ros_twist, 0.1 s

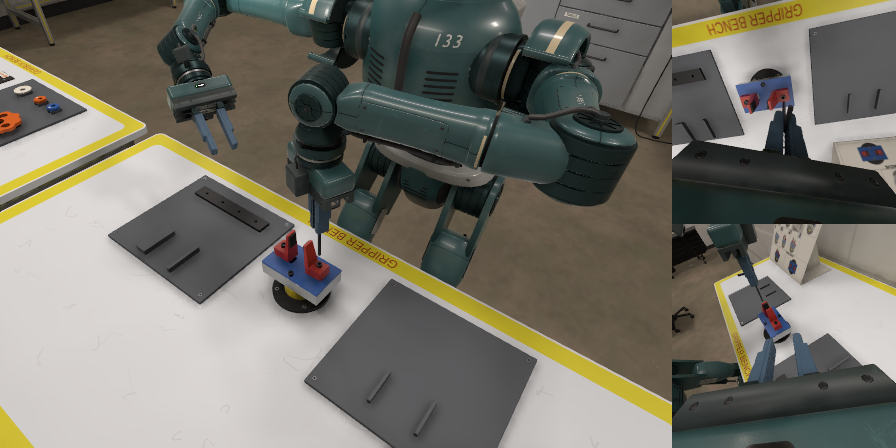R 398 -204 1020, 34 80 -50, 92 -39 0, 25. L 431 37 994, 0 0 -100, 40 92 0, 4. Base. Camera 825 345 1459, -60 -42 -68, -59 80 3

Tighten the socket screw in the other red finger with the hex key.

right_twist: {linear: {x: 0.000, y: 0.000, z: 0.000}, angular: {x: 0.00, y: 0.00, z: 0.00}}
right_gripper: {position: 0.025}
left_twist: {linear: {x: -0.003, y: -0.002, z: -0.035}, angular: {x: 0.00, y: 0.00, z: 0.49}}
left_gripper: {position: 0.000}
cmd_vel: {linear: {x: 0.000, y: 0.000}, angular: {z: 0.00}}
